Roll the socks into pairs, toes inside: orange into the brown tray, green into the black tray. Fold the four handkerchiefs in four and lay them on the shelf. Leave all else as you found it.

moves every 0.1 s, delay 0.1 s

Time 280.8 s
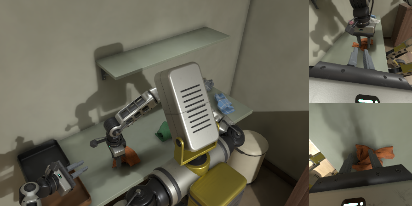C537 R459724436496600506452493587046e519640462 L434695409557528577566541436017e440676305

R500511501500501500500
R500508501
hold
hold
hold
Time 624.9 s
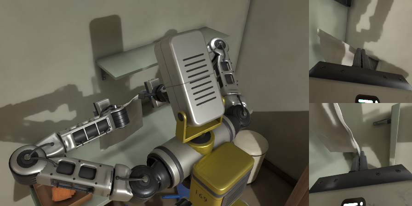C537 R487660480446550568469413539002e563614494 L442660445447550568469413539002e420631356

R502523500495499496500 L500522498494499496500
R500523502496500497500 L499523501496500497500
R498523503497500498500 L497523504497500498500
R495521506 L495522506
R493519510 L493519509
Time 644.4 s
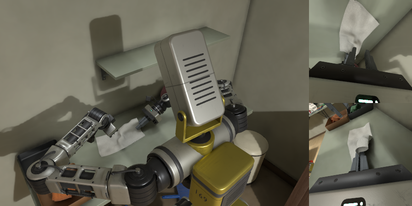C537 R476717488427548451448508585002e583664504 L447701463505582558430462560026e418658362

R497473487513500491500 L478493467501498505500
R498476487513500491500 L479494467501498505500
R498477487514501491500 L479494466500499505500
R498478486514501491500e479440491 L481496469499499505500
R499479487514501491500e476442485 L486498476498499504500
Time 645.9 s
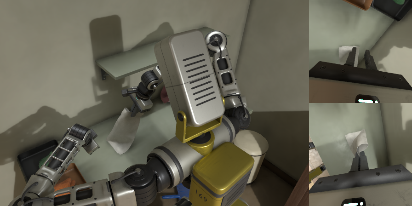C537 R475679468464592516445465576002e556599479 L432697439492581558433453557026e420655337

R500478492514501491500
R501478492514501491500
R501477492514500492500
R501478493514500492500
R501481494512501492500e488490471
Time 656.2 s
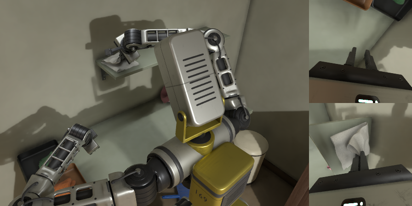C537 R464628504469566568442430542002e553596474 L432697439492581558433453557026e420655337

R502505497
R501502499500501499500
R500500500
R499500500500500500500
hold
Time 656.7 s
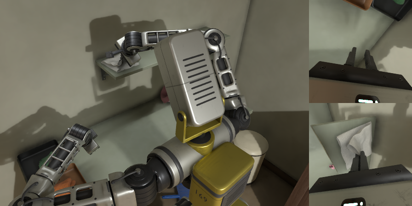C537 R465629503470567568442431543002e553596474 L432697439492581558433453557026e420655337

hold
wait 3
R501501499
R503502496499500500500
R504504494
R504506493499500499500
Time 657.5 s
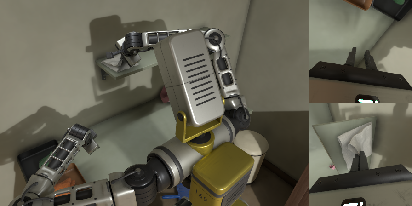C537 R466630502469567567442431543002e554596474 L432697439492581558433453557026e420655337

R504508494
R504509496499501500500
R502508498
R501506499
R501504499
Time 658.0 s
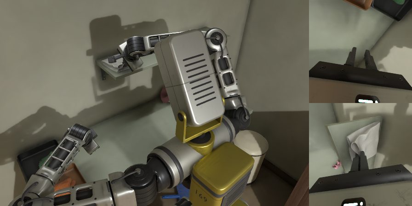C537 R467634500470568567442431544002e555596475 L432697439492581558433453557026e420655337

hold
hold
R499502500499499499510
R498500501499499499512
R498502501
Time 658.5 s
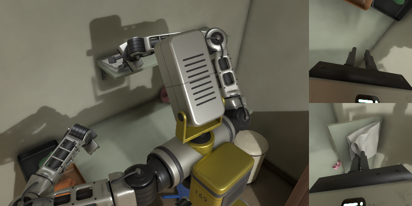C537 R467633500469567567443431543013e555596475 L432697439492581558433453557026e420655337

R498501502
hold
R499501500
R503500496
R506499491
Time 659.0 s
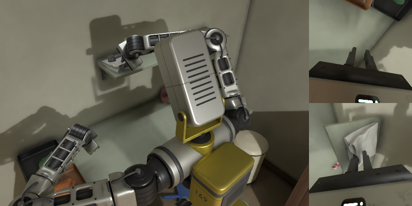C537 R467633500470568567442432544014e555596475 L432697439492581558433453557026e420655337

R508496489
R508494489
R508492490
R508491490
R508489489e506492492
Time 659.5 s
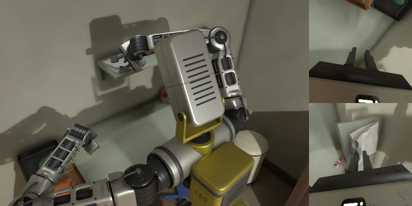C537 R472629494470568566442432544014e559594473 L432697439492581558433453557026e420655337

R508487489
R508486489
R508486491
R505491494
hold
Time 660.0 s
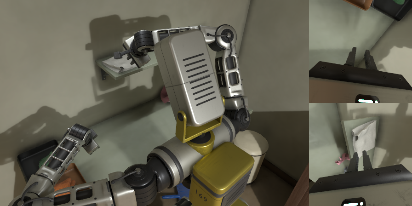C537 R476623489470568566442431544014e562590470 L432697439492581558433453557026e420655337

hold
hold
hold
R495500501499501501500
R488500501497501503500
R482502502494501505500
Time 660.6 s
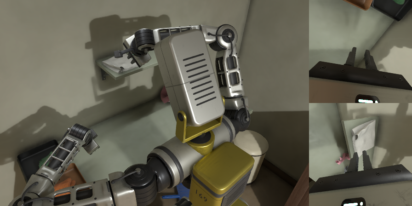C537 R473622489469569565444431546014e560591470 L432697439492581558433453557026e420655337

R479503503492501506500
R477506504490500507500
R478509504490500507500
R483514503492500505500
R488517501494500503500
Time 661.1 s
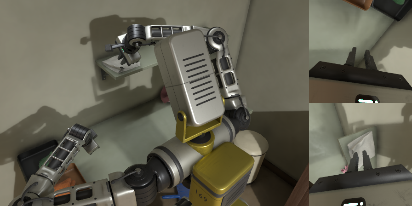C537 R462627490462576553451435558014e553596474 L432697439492581558433453557026e420655337

R492515500496500502500
R495512499
R498507498
hold
hold
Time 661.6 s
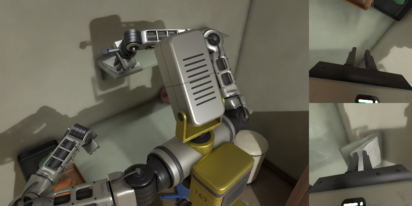C537 R460632490461577550453436561014e552598475 L432697439492581558433453557026e420655337

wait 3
R500501500
R500502500
hold
R500501501
R500502500
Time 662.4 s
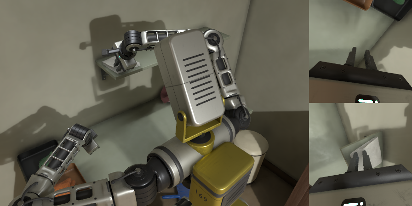C537 R460633490461577550453436560014e552598476 L432697439492581558433453557026e420655337

R500502500
hold
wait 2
R500497500
R501491500
R502483499
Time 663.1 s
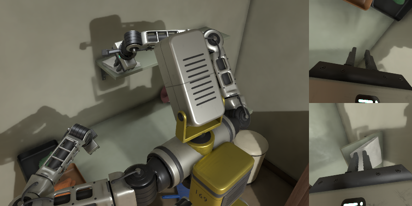C537 R460631490461577550453436561014e552598475 L432697439492581558433453557026e420655337

R505480498501500500500
R511483496501500501500
R517487495501500501500
R521491495501500501500
R521495495501500501500
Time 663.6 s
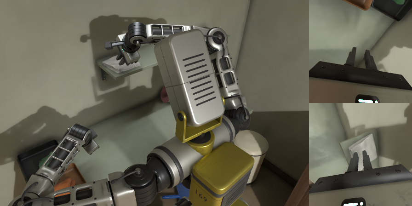C537 R467623488459575552453434559014e559595475 L432697439492581558433453557026e420655337

R517498496501500501500
R512499497501500500500
R506500498
hold
hold
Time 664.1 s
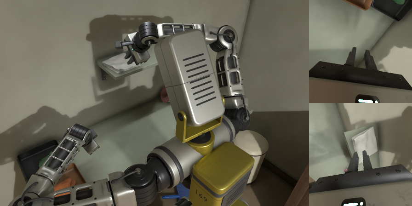C537 R473622487459574553454433558014e564594475 L432697439492581558433453557026e420655337

R500500500
R501500499
R508500497500503502500
R517500493501506505503
R528500489502509507500
R535502486501512508500
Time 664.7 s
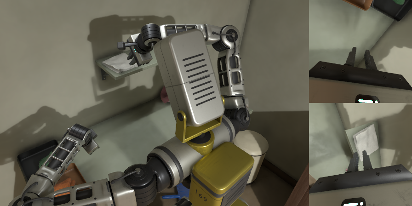C537 R478623484459572556461430560017e571592475 L432697439492581558433453557026e420655337

R535503488501513509500e523502502
R532504492502514509500e518505506
R526505499501514509500e512505506
R521505504501513509500e509506507
R518508507501513509500e507505505
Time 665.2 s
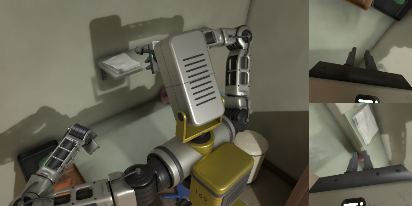C537 R495624481462563568490424565017e581594477 L432697439492581558433453557026e420655337

R516511508502513509503
R516513508502514509500
R515516508501514509500
R515519508501513509500
R515521508502513509500
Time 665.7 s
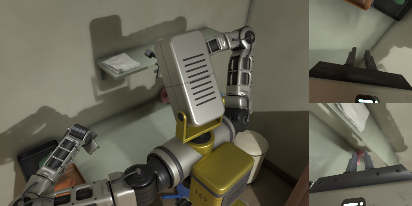C537 R504632485470555578520424561020e583595478 L432697439492581558433453557026e420655337

R515523508502513509500
R514524508501513509500
R513525508501514509500
R513527508502514509500e487500503
R514528508502513509500e486501503
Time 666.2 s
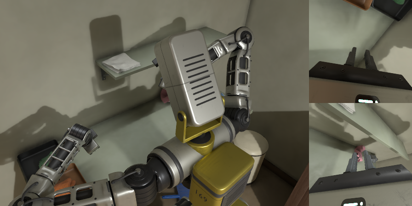C537 R513647490483547587551429548020e579597480 L432697439492581558433453557026e420655337

R514528509502513510500e485504505
R513529509501513510500e483506507
R513529509501513509500
R513528509502513509500e480507505
R513528509502514510500e479501499
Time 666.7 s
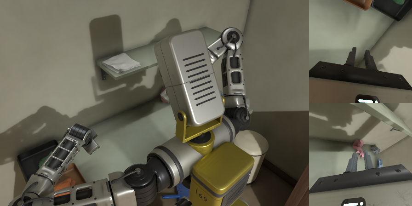C537 R520663496497542591573439531020e569600483 L432697439492581558433453557026e420655337

R513526509501514510500e481504501
R513526510501513509500e484511508
R513526511501513509500
R513525512502513509500
R511525513502513509500
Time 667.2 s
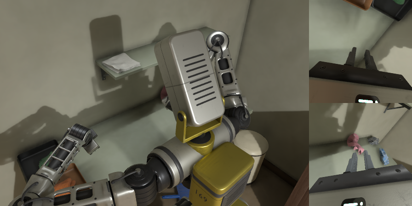C537 R527676501512541590587452511020e560606487 L432697439492581558433453557026e420655337

R510526515501513510500
R509526517501513510500
R509526517502513509500
R507527518502513509500
R506527520501513510500
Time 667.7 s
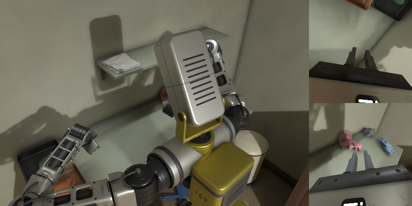C537 R532690510527541587594469486020e557618495 L432697439492581558433453557026e420655337

R506527521501513510500
R506527521502513509500
R505528521502513509500e505527512
R504528522501513510500e509529512
R504528523501512510500e512531511
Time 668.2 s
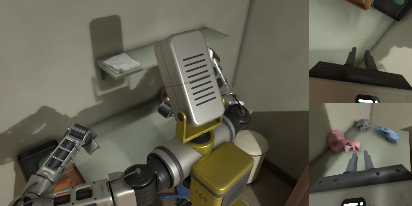C537 R535706522541545579591487461020e560632501 L432697439492581558433453557026e420655337

R504527523502512509500e514533510
R503522519502510507500e511529507
R502516513501507505500e508518504
R501508506500503503500
hold
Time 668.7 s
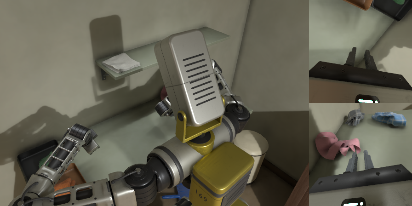C537 R536718532549550572583500444020e564645504 L432697439492581558433453557026e420655337

R499500500
hold
R500500500
R502502502501499500500
R503504504501498500500e505506501
R505507507501496499500e510512502
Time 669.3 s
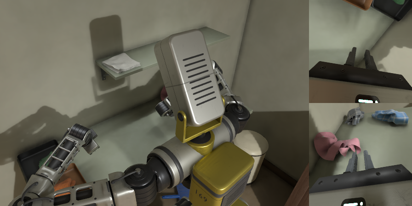C537 R537719533547549573584500446020e565646505 L432697439492581558433453557026e420655337

R507509509502496499497e512514502
R508509510502497499500e512511501 Le501497501
R507508510501497499500e508506501
R507507511
R507508511e509507501
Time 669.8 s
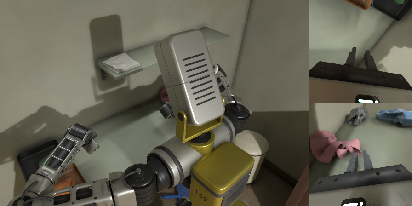C537 R541724539544547577587500450017e571651505 L432697439492581558433453557026e420655337

R507507512e512509501
R507506512e510507499
R505504510
R504502507
hold
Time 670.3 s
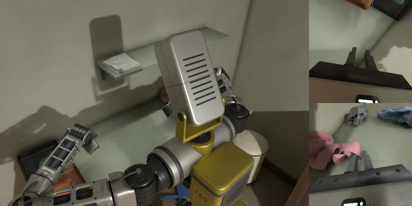C537 R544726545544547577587500450017e575654506 L432697439492581558433453557026e420655337

R501500501
R500500500
hold
R500500500500500500483
hold
hold
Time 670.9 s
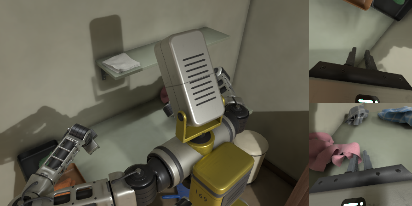C537 R544726545544547577587500450002e575654506 L432697439492581558433453557026e420655337

hold
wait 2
R500494494499498498500
R500486488498495495500
R500479482497492491500
R499474478497490489500
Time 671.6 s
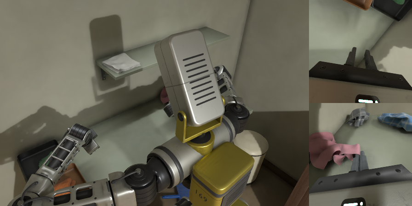C537 R544719538541545579591490459002e577650506 L432697439492581558433453557026e420655337

R497473478497489488500
R496474480496489488500e499482498
R496476481496489488500e499481498
R496476481496489488500
R496477482496489489500
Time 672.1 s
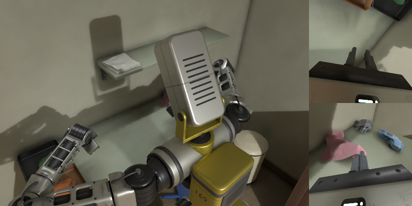C537 R542706528533543584593469479002e578641505 L432697439492581558433453557026e420655337

R496478483497489489500
R495478483497489488500
R495478483496489488500
R495478483496489489500
R495479484497490489500
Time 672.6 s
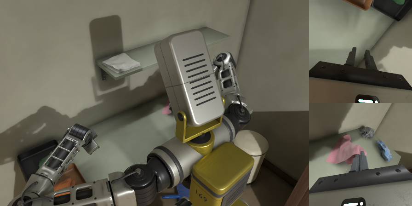C537 R540694518524542587586449501002e578632503 L432697439492581558433453557026e420655337

R494479485497489488500e496481494
R493479485496489488500e497479493
R493479485496489489500
R492480486496489489500
R490479487496489488500
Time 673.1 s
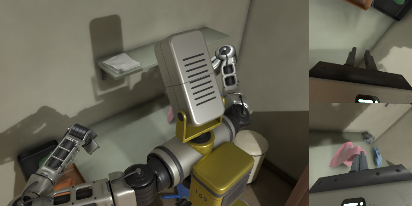C537 R536682510515544589570432522002e578622499 L432697439492581558433453557026e420655337

R488479487496489488500
R488478487496489489500e499478487
R488478488497489489500e498471482
R487478488497489489500e499474483 L502498499501501498500
R486477488496489488500e502481486 L503495499502502495503
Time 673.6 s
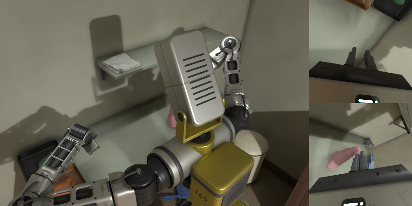C537 R529669502505548588544420541002e577609491 L433696438495581558432454557027e421655336

R485477488496489488500 L505492499503503491500
R484477487496489489500 L507490499504503489500
R483477487496489489500 L508490498505503488500
R483477487496489489500 L508490498505504487500
R483477487496488488500 L508489498504504488500
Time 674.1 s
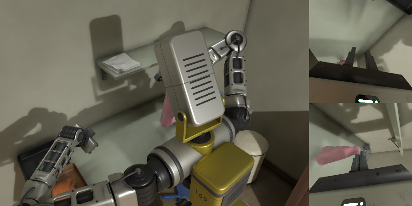C537 R520656494498554584515417553002e578602485 L437691438516575565427465559029e423655331

R483477486496488488500 L508489498504503488503
R483477486497489489500 L508489499505503488500
R481477486497489489500 L508490498505504488500
R481477486496489489500 L508490498505504488500
R481477485496489489500e492490489 L507490498504504487500
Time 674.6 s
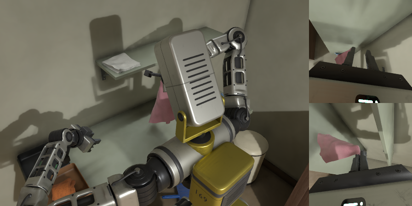C537 R511644487494560580487420559002e575597480 L441685437534564569424475560032e424655327

R481476485497488488500 L507489499504504487500
R480476485497488488500 L507489499505503488503
R480477485496489489500 L508489498505503488500
R479477484496489489500 L508489498505504488500
R478477484497489489500 L508489498504504488500
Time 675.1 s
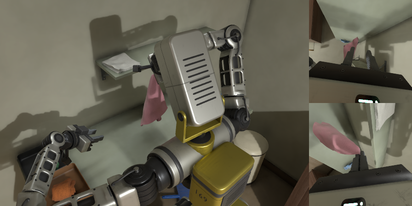C537 R500631478491567574458431558002e567593474 L445679436552547571424487564035e425656325

R479477484497489488500e483491482 L508490498504504488500
R479476484496488488500e483491480 L507490498505504488500
R479476484496489489500e483492480 L507490498505503488500
R482482487497491491500e485494482 L506492499503502490500
R487487491499493494500e490495485 L504494499502502493500
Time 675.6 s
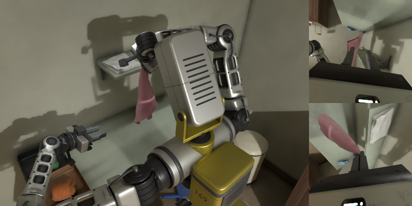C537 R489619469492574567433446551002e557588464 L449674435565529571427498568035e425658325

R494493495e496496491
Re499498497 L501499500
R500500501500500500500
R500500501
hold
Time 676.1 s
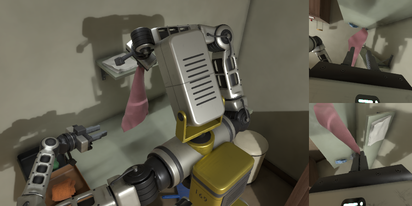C537 R487617468492574567430448549002e556587462 L449673435566526570427500569035e425658325

hold
hold
hold
hold
hold
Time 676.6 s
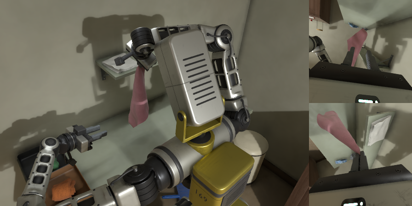C537 R487617468492574567430448549002e556587462 L449673435566526570427500569035e425658325

hold
hold
hold
hold
hold
